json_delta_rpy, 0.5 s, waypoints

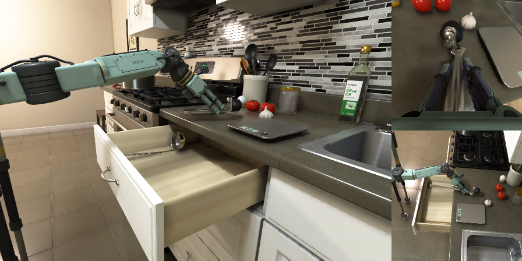R 366 860 228, 25 70 -67, 97 -22 13, 27. Camera 968 349 363, -79 55 -28, 57 82 4

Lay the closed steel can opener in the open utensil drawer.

{"arm": {"position": {"x": 20.1, "y": -179.8, "z": 0.6}, "rotation": {"roll": -0.3, "pitch": 0.1, "yaw": -31.1}, "grip": 0.00}}
